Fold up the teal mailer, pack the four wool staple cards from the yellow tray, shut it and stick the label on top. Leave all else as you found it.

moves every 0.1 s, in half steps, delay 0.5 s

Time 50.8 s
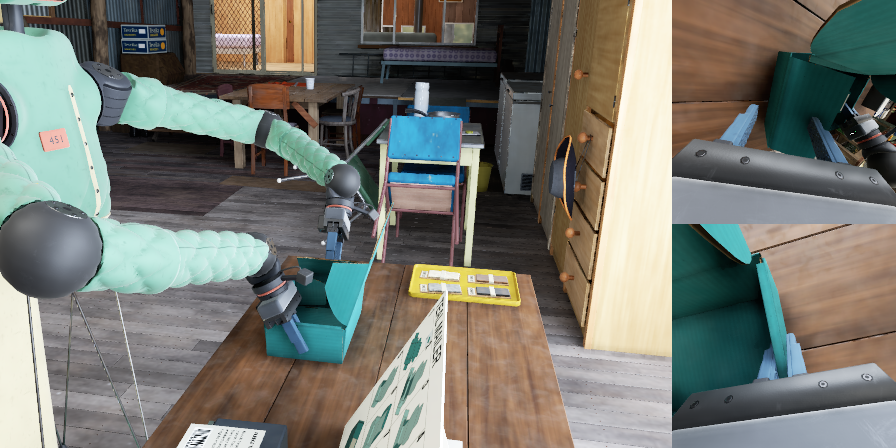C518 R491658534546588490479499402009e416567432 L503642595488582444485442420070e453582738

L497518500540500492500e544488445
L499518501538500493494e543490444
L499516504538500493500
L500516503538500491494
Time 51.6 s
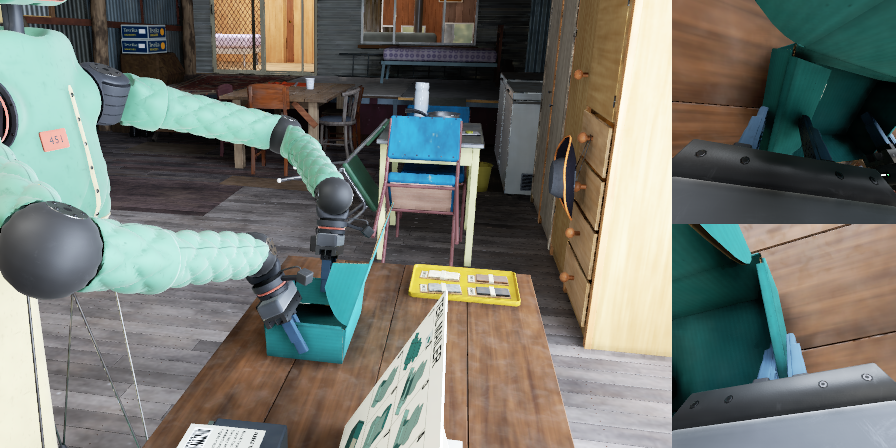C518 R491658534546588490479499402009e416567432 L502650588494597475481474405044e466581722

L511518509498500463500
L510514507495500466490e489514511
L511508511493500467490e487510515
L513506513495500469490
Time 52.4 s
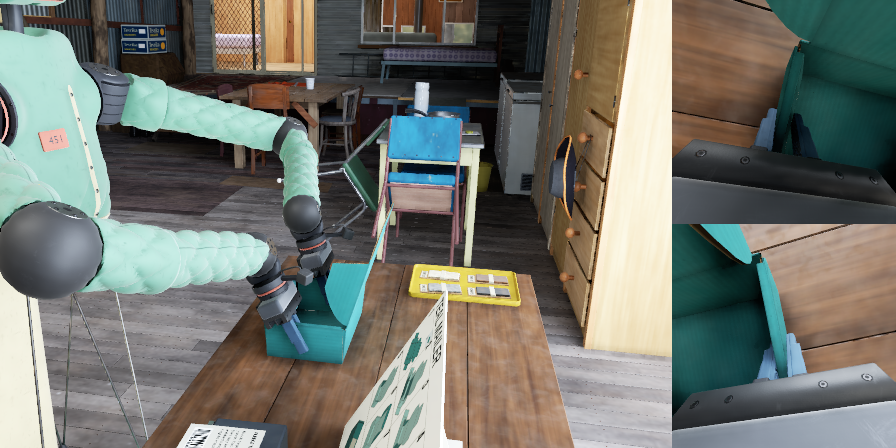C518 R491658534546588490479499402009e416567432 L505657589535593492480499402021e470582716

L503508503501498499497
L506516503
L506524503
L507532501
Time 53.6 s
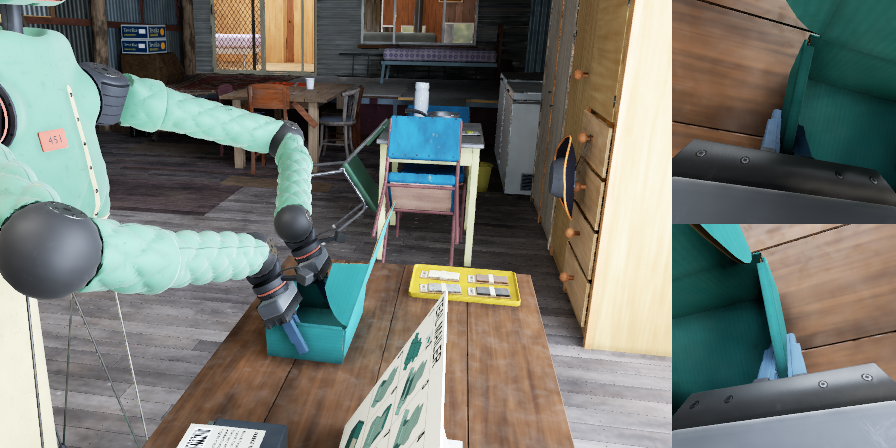C518 R491659534546588490479499402009e416568432 L506661591544589490479500402010e467585718

hold
hold
L508514500497498489514
L509480497497500489517
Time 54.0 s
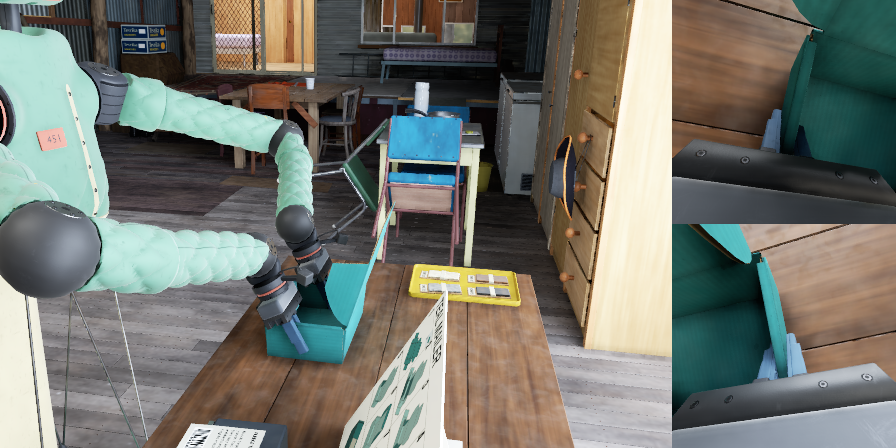C518 R491659534546588490479500402009e417568432 L506662591542590491480500402010e468585717

L506438497497500489500e504478507
L494402500500500494505e510456507
L490388510501500501500e507448513
L495398524501500507509e498450524
L515430555503500517500e485454539
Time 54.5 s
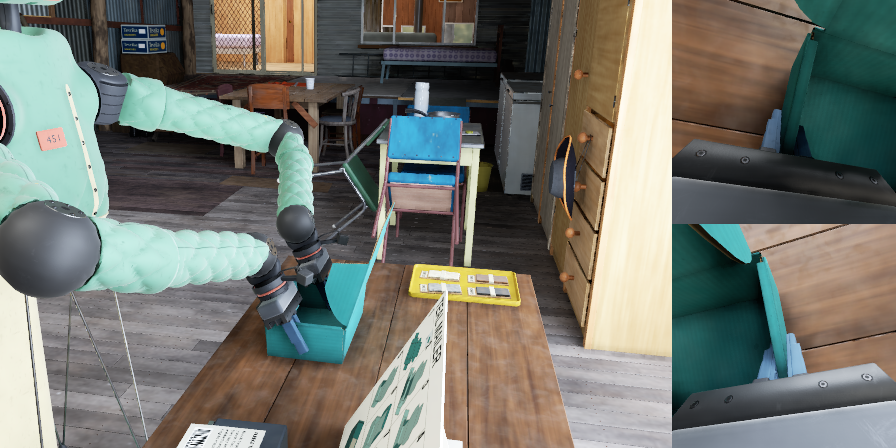C518 R491659534545588490479499402009e417568432 L506661591541591491480500402024e468585717

L533462580504500524508e475460549
L546478592505500528500e473466549
L551484593507500527506e475474541
L561486580505500523500e487482521
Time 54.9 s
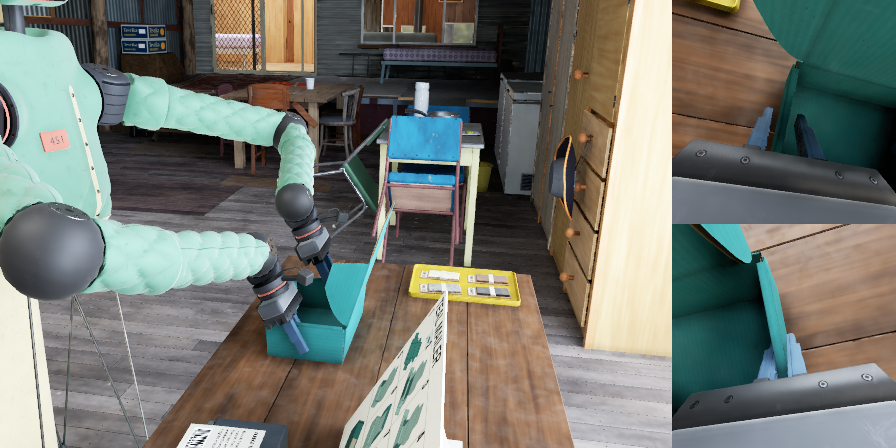C518 R491659534545588490479499402009e416568432 L506643592542590491479500402040e468574722

L574488567504500521500e500486503
L586492548504500518500e516492482
L593496532504500513505e527500465
L600496520503500509500e534502455
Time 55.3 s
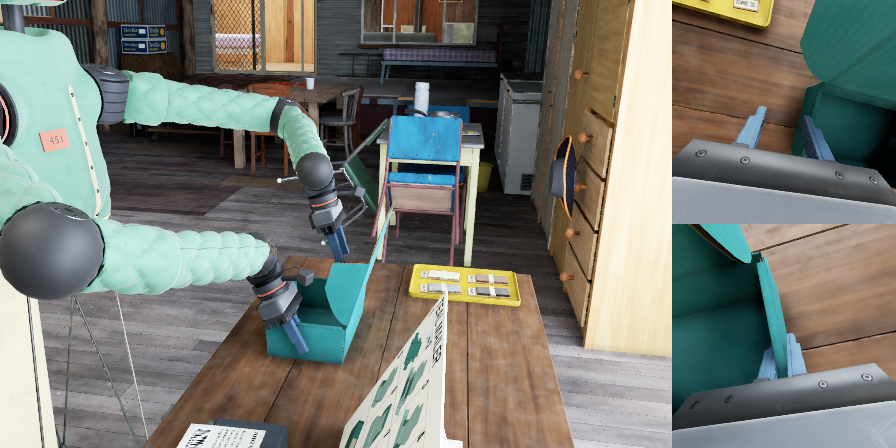C518 R491659534545588489479499402009e416567432 L514635608526596494479500402055e462566732

L603498511503498506500e539506445
L605498507503498506500e545506434
L605500507501500504500e545506431
L603500508501500504500
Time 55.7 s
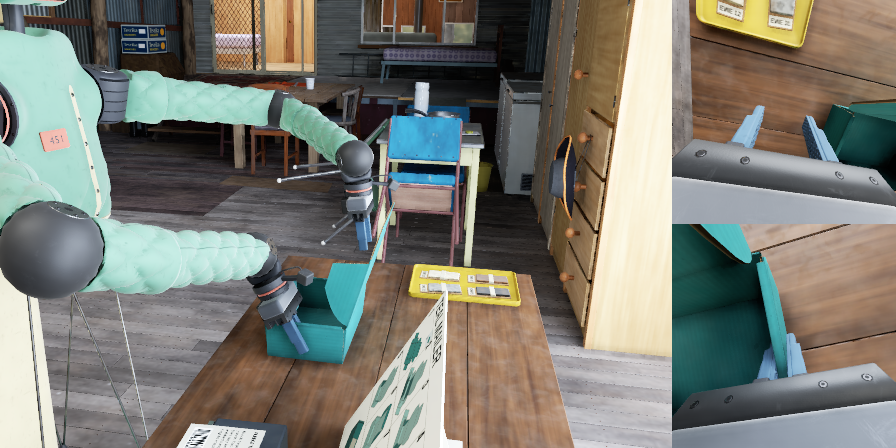C518 R491659534545588489479499402009e416567432 L528633621513599497479499402055e462564733

L602500507503500503503
L600498505503500503500
L598500505501500504500
L586498505501500504500e541504407
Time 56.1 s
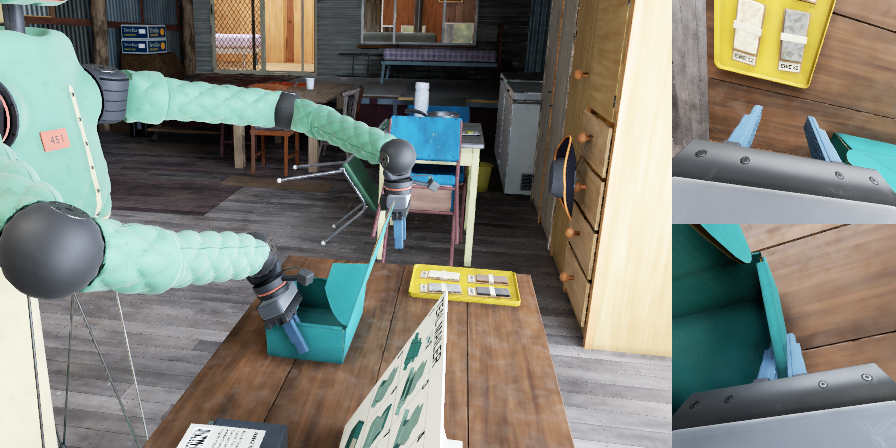C518 R491659534545588489479499402009e416567432 L553633624506600498480500402060e471563721

L568498504e536498417
L538496502e526502441
L511498500501500499500
hold
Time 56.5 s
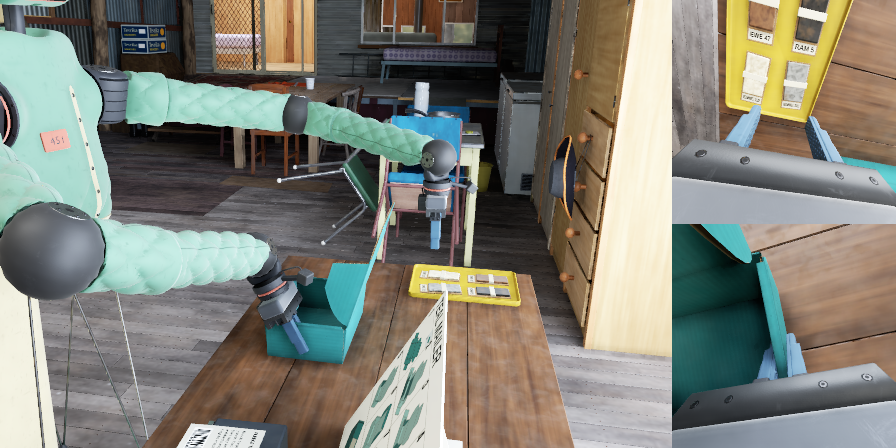C518 R491659534545588489479499402009e416568432 L572634626502600499479500402063e477564711

hold
hold
hold
L523526509
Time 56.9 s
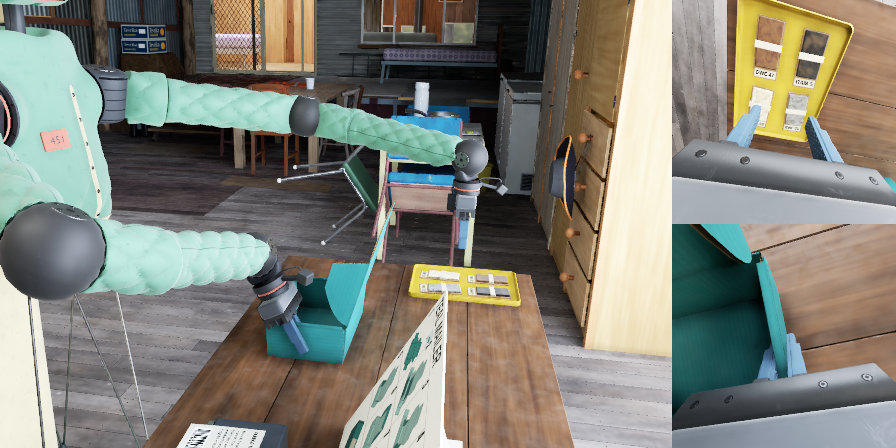C518 R491659534545588489479499402009e416567432 L587634627499600499479499402063e482564698

L549554519500498500497
L566574525500498500507
L570576526
L562576523
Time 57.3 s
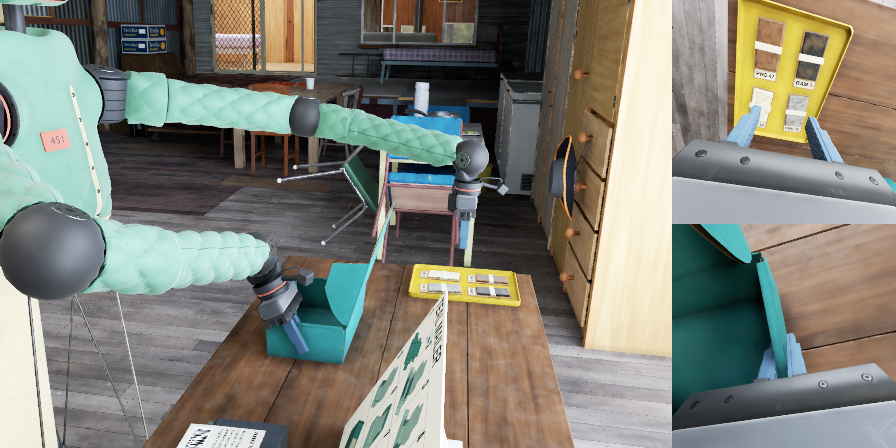C518 R491659534545588489479499402009e416567432 L587634627500600500479500402063e482564698

L545570518503498497500
L522558512
L504542504
L497522503
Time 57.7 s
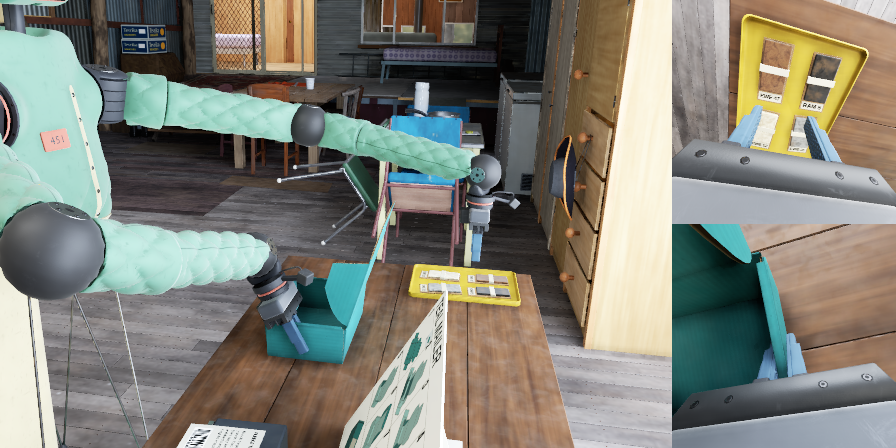C518 R491659534545588489479499402009e416567432 L600648632499600499480499402060e486571684

L494504500
hold
L494496500500500500481
hold
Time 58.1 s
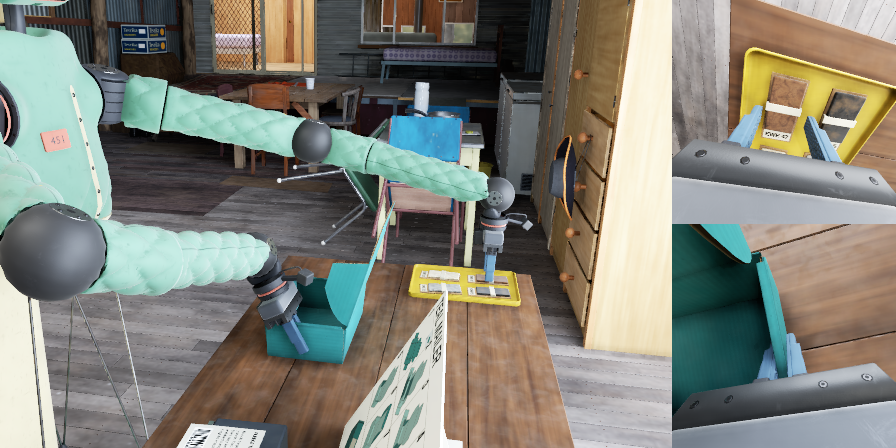C518 R491659534545588490479499402009e416567432 L607660634499600500481500402060e487576671

hold
hold
hold
hold
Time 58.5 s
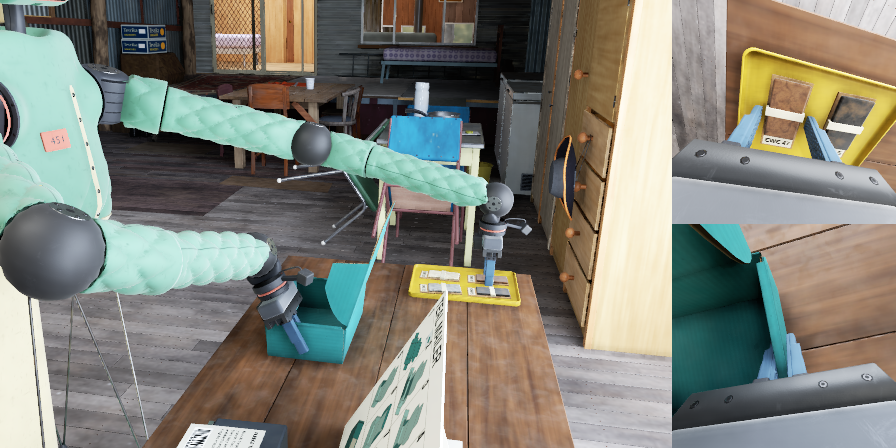C518 R491659534545588490479499402009e416567432 L607662635500600500481500402060e487578669

L492458500e504486482
L484422498e503464517
L462412498
L435432494
L411450492
L394466486499502501500
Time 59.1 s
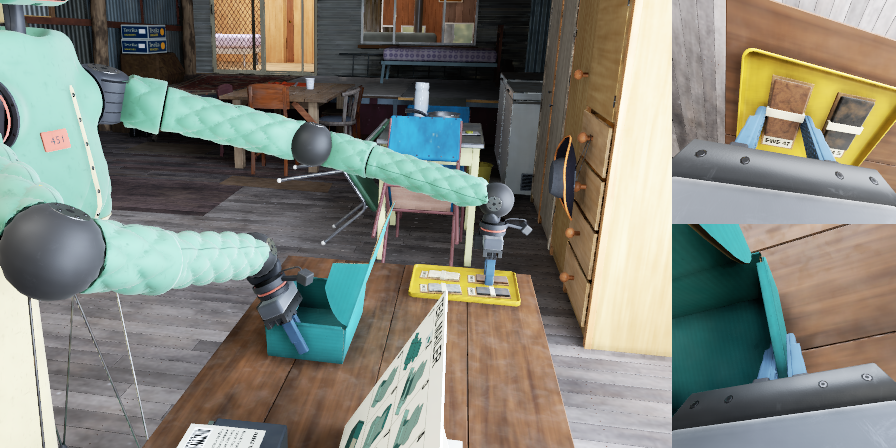C518 R491659534545588490479499402009e416567432 L607662634499600500481500402049e487578669

L384480484e469498580
L384482484e471496568
L384482484e471494562
L384482484
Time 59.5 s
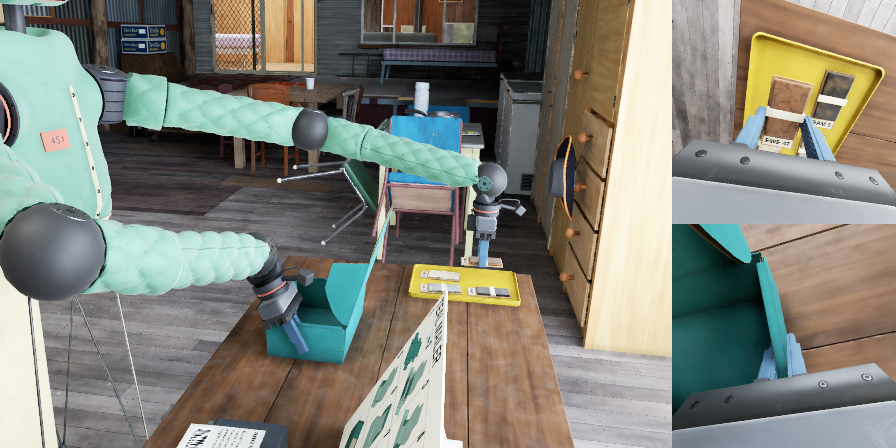C518 R491659534545588490479499402009e416567432 L598647634500600501481501402049e484569692

L384482484
L384482484
L384482484
L384482484e477498534
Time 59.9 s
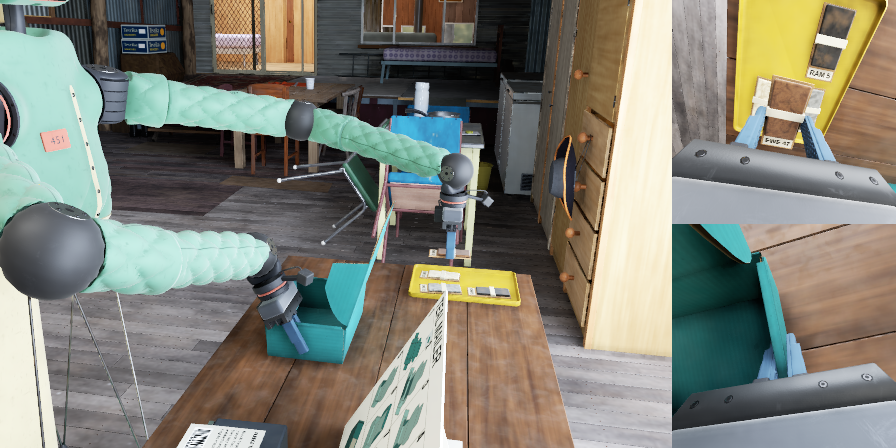C518 R491659534545588490479499402009e416567432 L577643631501600500480500402049e477567708

L386482480e480496528
L386482475e484498521
L393484459e494500508
L399486442
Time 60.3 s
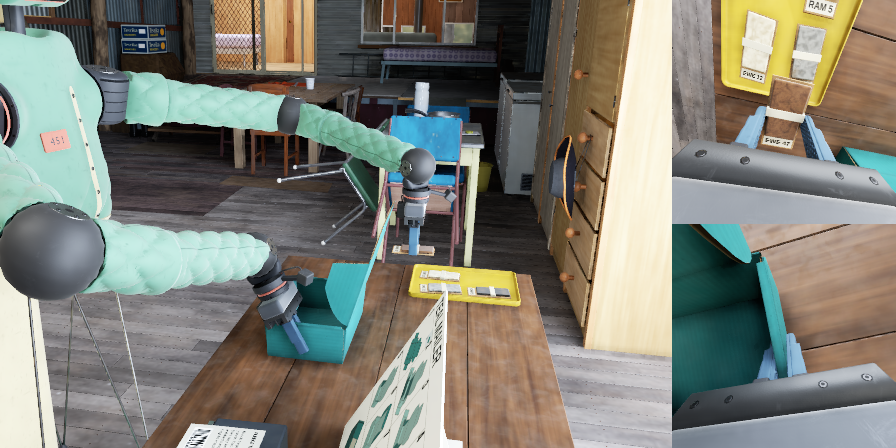C518 R491659534545588490479499402009e416568432 L550639628501600500480500402049e468566725

L413488425
L428492411
L443496399e546516430
L456498395e550516417
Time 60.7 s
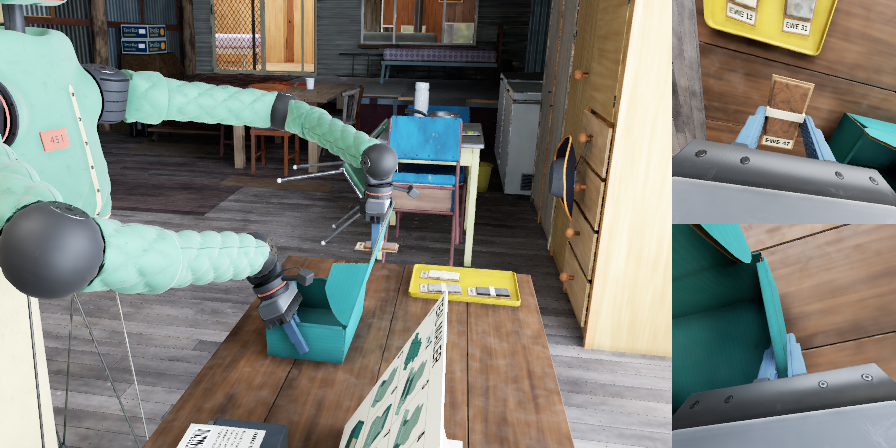C518 R491659534545588490479499402009e416567432 L527636624500600500480500402049e463564732

L463498391e551518409
L465498389e548520406
L466502391e545520400
L466510394500502500500e539524403
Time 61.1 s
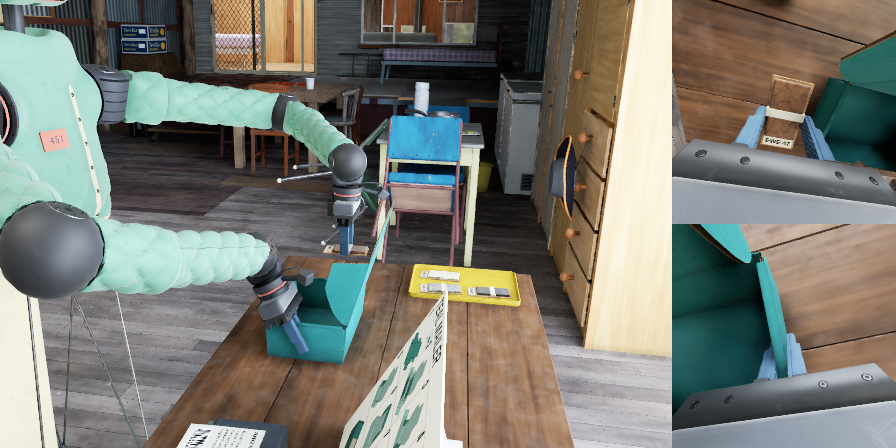C518 R491659534545588490479499402009e416568432 L510634607500600500480500402049e469566723

L473540418e526534418
L485576453e509548446
L495596483e498554472
L497594497e493550484
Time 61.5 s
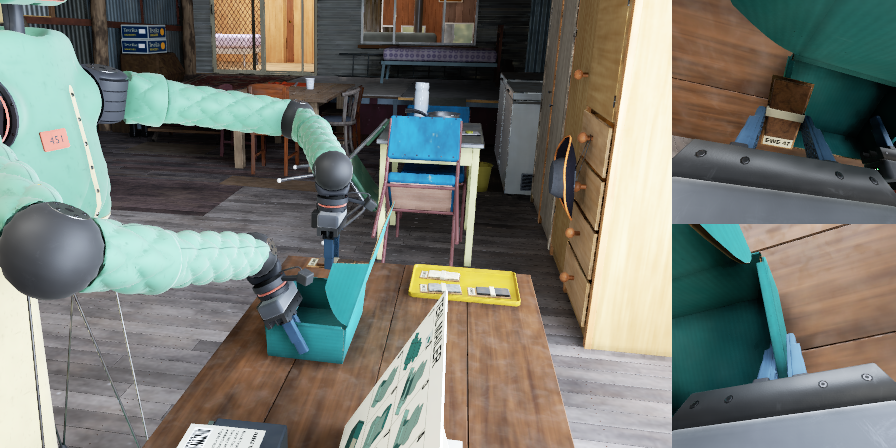C518 R491659534545588490479499402009e416567432 L502634584500600500480500402049e479569705

L499576501
L500556500499500499515
L499532501499500499513
L499510501
